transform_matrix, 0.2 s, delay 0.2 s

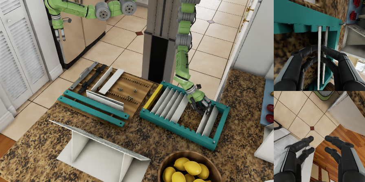R 383 -565 142, 0 0 -100, 73 68 0, 29, tips 18 -23 147, 18 23 147, -18 23 147, -18 -22 146. L 466 497 40, 4 72 -70, 5 70 72, 2, tips 18 8 146, 18 -9 146, -18 -9 146, -18 9 146. Base. Camera 1399 477 1053, -63 -28 -72, -44 90 3
right matrix: -0.681 0.732 0.001 0.383 0.732 0.681 -0.001 -0.565 -0.002 0.000 -1.000 0.142; gripper: 0.029; thumb: 0.018 -0.023 0.147; index: 0.018 0.023 0.147; middle: -0.018 0.023 0.147; ring: -0.018 -0.022 0.146
left matrix: -0.998 0.047 0.040 0.466 0.062 0.696 0.716 0.497 0.006 0.717 -0.697 0.040; gripper: 0.002; thumb: 0.018 0.008 0.146; index: 0.018 -0.009 0.146; middle: -0.018 -0.009 0.146; ring: -0.018 0.009 0.146
base: 0.000 0.000 0.000

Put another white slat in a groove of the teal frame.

right matrix: -0.681 0.732 0.001 0.383 0.732 0.681 -0.001 -0.565 -0.001 0.000 -1.000 0.142; index: 0.018 0.023 0.146; middle: -0.018 0.023 0.146; ring: -0.018 -0.023 0.146
left matrix: -0.998 0.048 0.042 0.466 0.064 0.696 0.716 0.497 0.004 0.717 -0.697 0.039; gripper: 0.008; thumb: 0.018 0.011 0.146; index: 0.018 -0.013 0.146; middle: -0.018 -0.013 0.146; ring: -0.018 0.012 0.146
